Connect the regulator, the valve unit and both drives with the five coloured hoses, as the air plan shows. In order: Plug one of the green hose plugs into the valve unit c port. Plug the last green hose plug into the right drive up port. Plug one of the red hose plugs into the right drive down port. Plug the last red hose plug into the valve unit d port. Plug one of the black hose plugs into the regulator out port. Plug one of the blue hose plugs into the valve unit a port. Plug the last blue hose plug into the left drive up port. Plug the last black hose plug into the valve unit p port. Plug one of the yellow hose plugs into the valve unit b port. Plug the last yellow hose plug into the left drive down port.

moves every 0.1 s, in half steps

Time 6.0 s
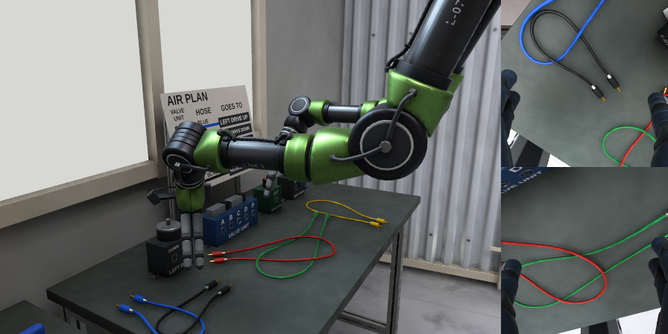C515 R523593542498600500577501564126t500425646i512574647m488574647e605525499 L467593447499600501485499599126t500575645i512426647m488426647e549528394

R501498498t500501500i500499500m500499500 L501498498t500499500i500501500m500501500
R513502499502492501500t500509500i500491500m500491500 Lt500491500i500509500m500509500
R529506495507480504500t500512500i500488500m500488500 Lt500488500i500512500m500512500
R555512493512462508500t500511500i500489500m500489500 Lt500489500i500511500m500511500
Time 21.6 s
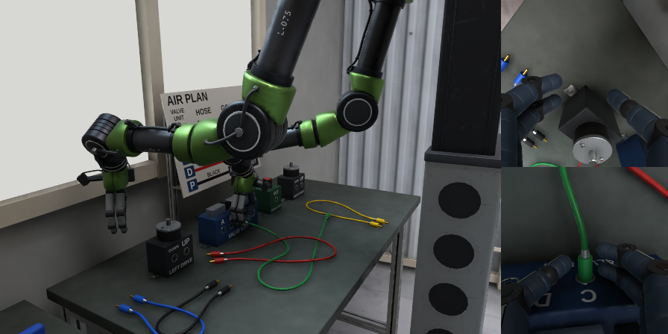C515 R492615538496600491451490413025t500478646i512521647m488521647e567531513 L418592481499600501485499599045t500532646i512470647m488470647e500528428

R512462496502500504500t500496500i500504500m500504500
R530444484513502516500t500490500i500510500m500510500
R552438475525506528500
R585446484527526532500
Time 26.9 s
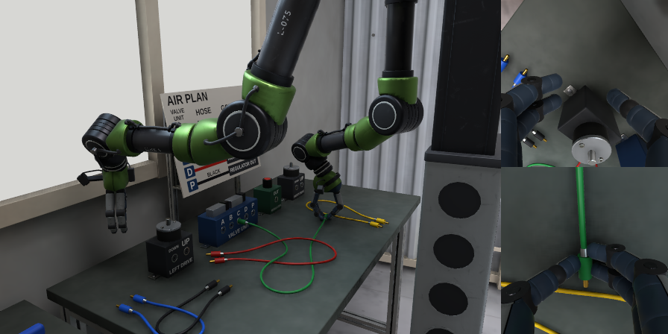C515 R559623563499600505407497536007t500488644i512511646m488512646e591533503 L418592482499600501485499599045t500532646i512470647m488470647e500528428

R497448493535486513500
R505448537533466507500
R510454576530444498500
R513460609525430488500
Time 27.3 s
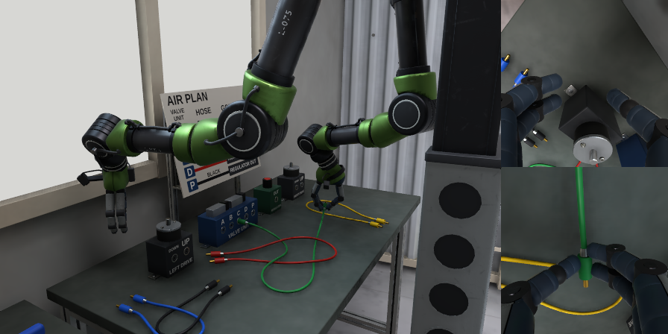C515 R558614567491597522402487518007t500488644i512511646m488512646e598531494 L418592481499600501485499599045t500532646i512470647m488470647e500528428

R515464620520422480500
R516472625515420477500
R518482626509420475500
R518492626501420477500
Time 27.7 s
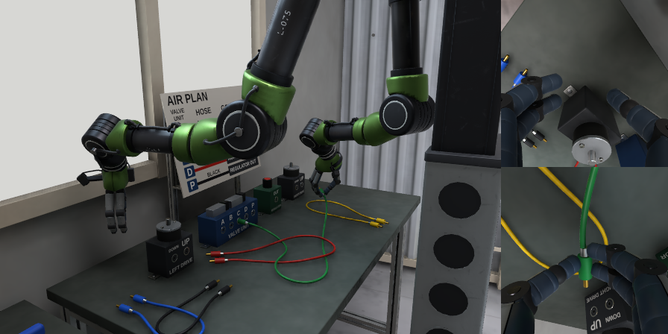C515 R560609589490596527405498470007t500488644i512511646m488512646e593532498 L418592482499600501485499599045t500532646i512470647m488470647e500527428

R518500626494420477500
R518508626488418478500
R516514625484422480500
R502520614477434485500
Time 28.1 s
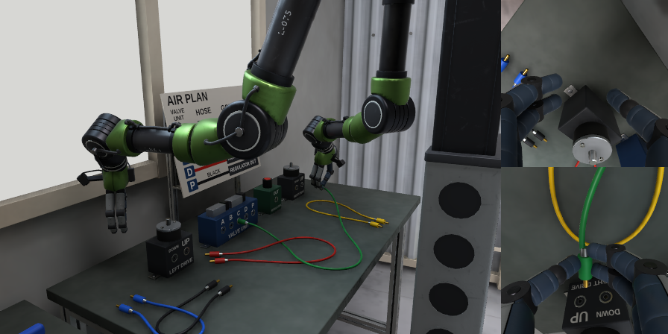C515 R562611610492598516430506429007t500488644i512511646m488512646e585533511 L418592481499600501485499599045t500532646i512470647m488470647e500528428

R487524597469450489500
R473522571466470494500
R470516545469486496500
R479508522481496500500
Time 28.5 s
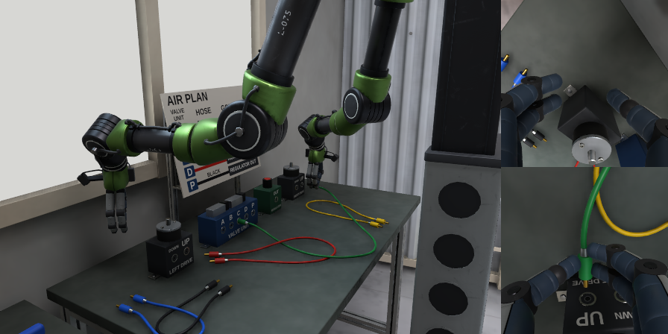C515 R559615624496600495448493415007t500488644i512511646m488513646e578530534 L418592482499600501485499599045t500532646i512470647m488470647e500528428

hold
R498498499
R499496497500500500500
R501498498
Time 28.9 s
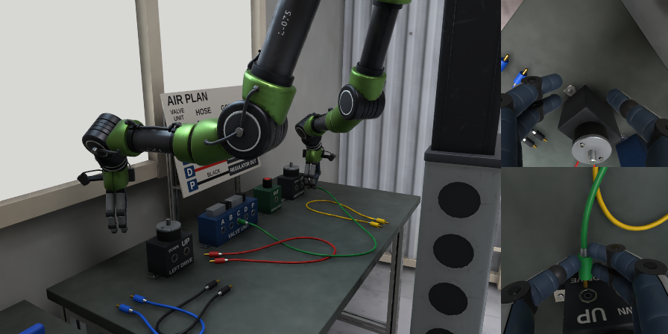C515 R557615625495600491448490415007t500488644i512511646m488513647e577528537 L418592482499600501485499599045t500532646i512470647m488470647e500528428

hold
hold
R494496501500498500500
R490496505498496499500
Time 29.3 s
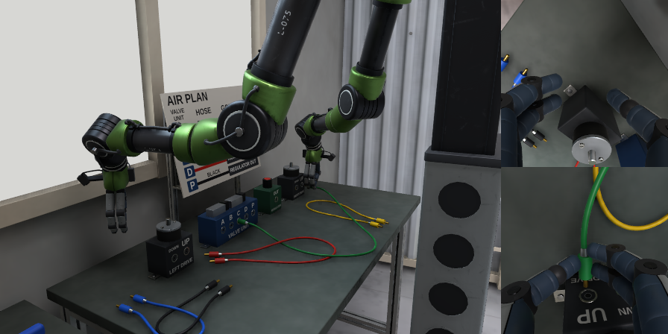C515 R557616625496600491449490415007t500488644i512511646m488513647e576528538 L418592482499600501485499599045t500532646i512470647m488470647e500528428

R486496507
R486496507
R490498505500498500500
R490498505
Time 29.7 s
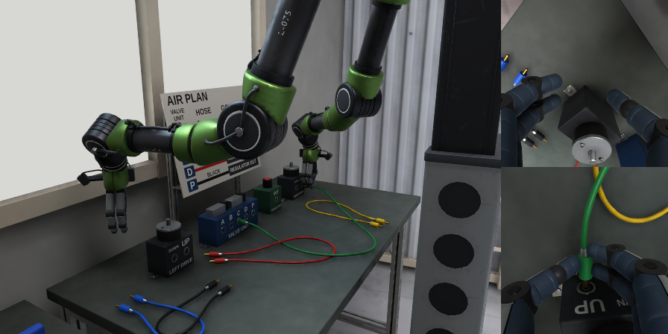C515 R555615626496599490450490414007t500488644i512511646m488513647e575527540 L418592482499600501485499599045t500532646i512470647m488470647e500528428

R491498506
R490498505
R488498507
R487498508
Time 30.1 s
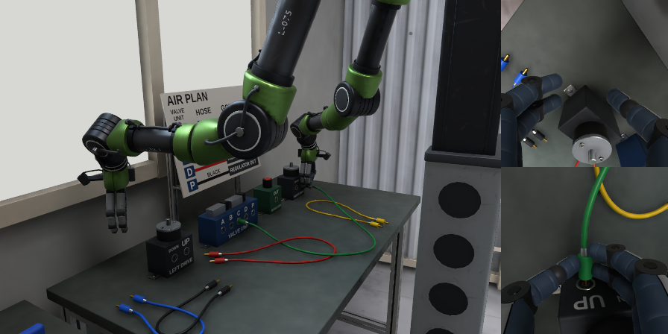C515 R553615627497599490450490414007t500488644i512511646m488513646e574527542 L418592482499600501485499599045t500532646i512470647m488470647e500528428

hold
hold
hold
hold
R487496508
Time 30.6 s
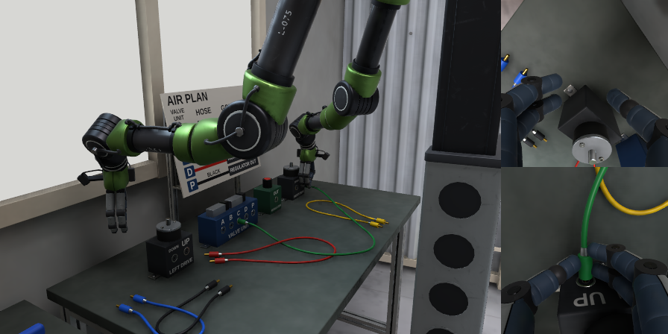C515 R553616628497599490450490414007t500488644i512511646m488513647e574526543 L418592482499600501485499599045t500532646i512470647m488470647e500528428

R480496513
R474494519
R470494521
R467494521
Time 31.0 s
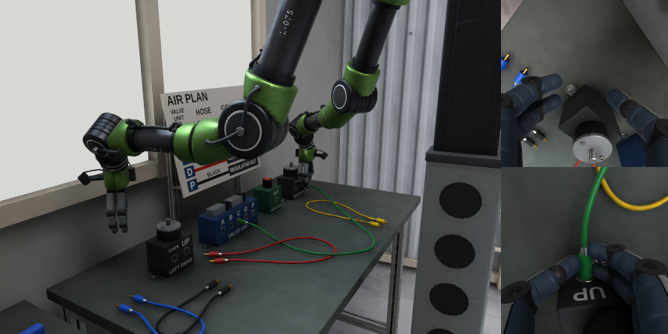C515 R551615629498599489450489414007t500488644i512511646m488513647e572525545 L419592481499600501485499599045t500532646i512470647m488470647e500527428

R470494521
hold
hold
R481496514
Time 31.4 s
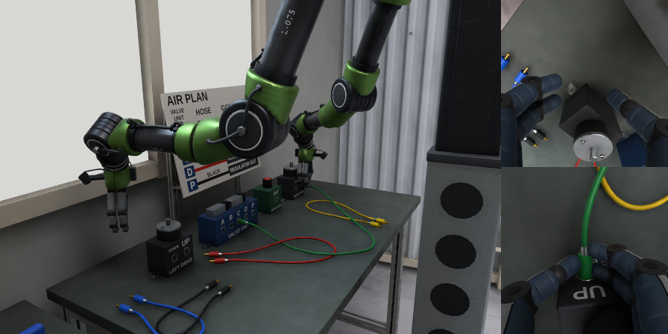C515 R551615629498599489451489414007t500488644i512511647m488513647e572524546 L419592481499600501485499599045t500532646i512470647m488470647e500527428

R490496508
R496498502
R501498498
R502498497
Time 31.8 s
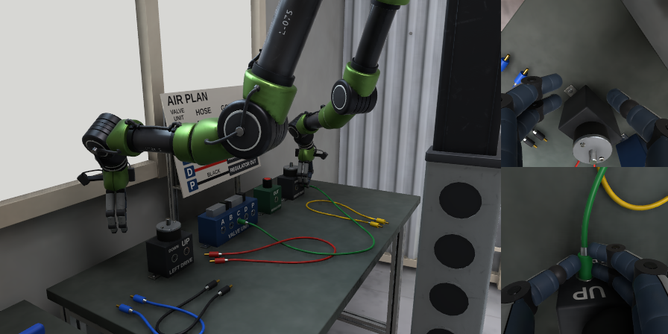C515 R551615628497599490451490414007t500488644i512511646m488513647e573525544 L418592481499600501485499599045t500532646i512470647m488470647e499527428

R503500495
hold
hold
hold
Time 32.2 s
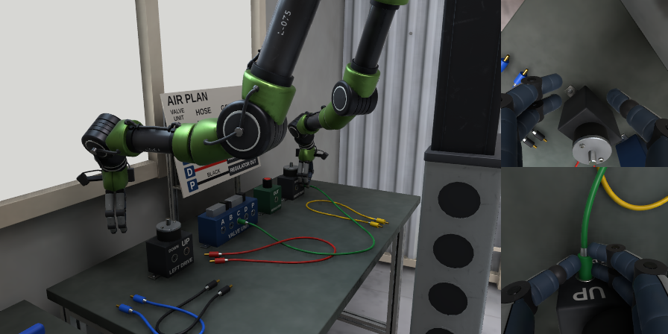C515 R551615628496599490451490414007t500488644i512511646m488513647e573526543 L418592481499600501485499599045t500532646i512470647m488470647e500528428

hold
Rt500519490i500484492m500483492
R501498498t500508496i500494496m500492496
Rt500496500i500505499m500503499
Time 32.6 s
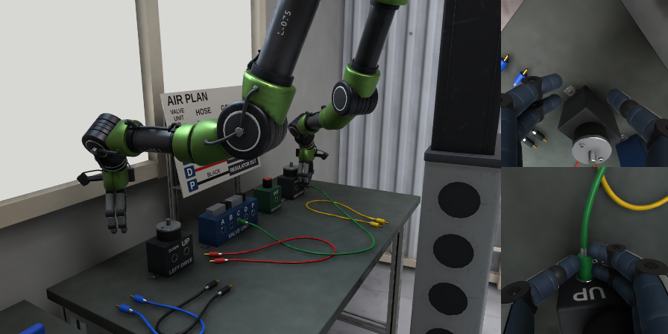C515 R551615628496599490450490414008t500488644i512512646m488513646e573526543 L418592482499600501485499599045t500532646i512470647m488470647e500528428

Rt500491502i500509500m500507500
R501498498t500490502i500509501m500508500
hold
Rt500498501i500502501m500502501
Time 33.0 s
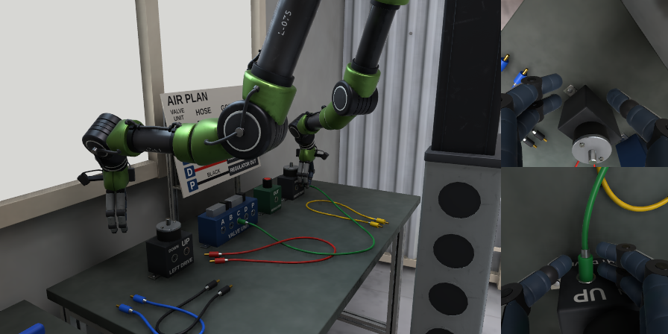C515 R552615628496599490450490414026t500478646i512521647m488521647e573526543 L418592482499600501485499599045t500532646i512470647m488470647e500528428

hold
Rt500501500m500499500
R499498497
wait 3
R504478498
R510458495504500501500t500496500i500504500m500504500
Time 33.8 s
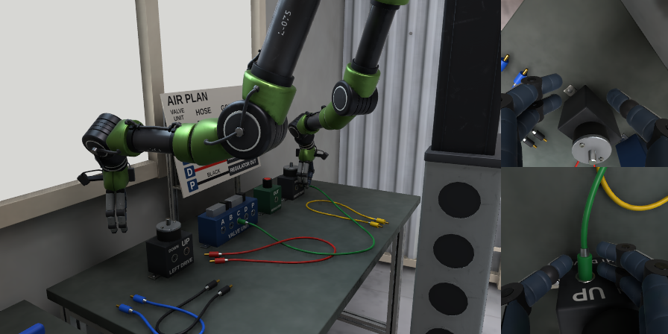C515 R551615628496599490450490414024t500479646i512520647m488520647e573526543 L418592482499600501485499599045t500532646i512470647m488470647e500528428

R524444482525500502500t500489500i500510500m500511500
R534442463544502505500t500490500m500510500
R522450430555500507500
R497458405551498509500
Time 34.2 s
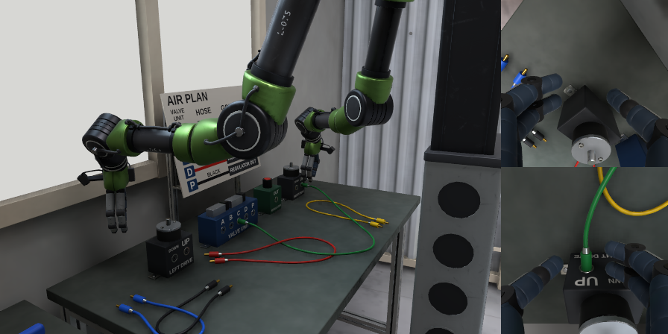C515 R556605624494599511450506414043t500469646i512529647m488529647e580532524 L418592482499600501485499599045t500532646i512470647m488470647e500528428

R463476388534494510500
R438490386515492510500
R424500386502492511500 L500500500
R420504388498492511500
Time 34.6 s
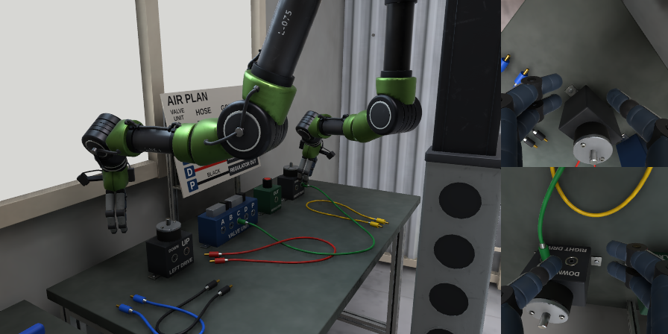C515 R547602605487596525453516413045t500468646i512530647m488530647e589533504 L418592481499600501485499599045t500532646i512470647m488470647e500527428

R420504385498492511500
R421502384498492511500
R422502382498492511500
R421504384498492511500
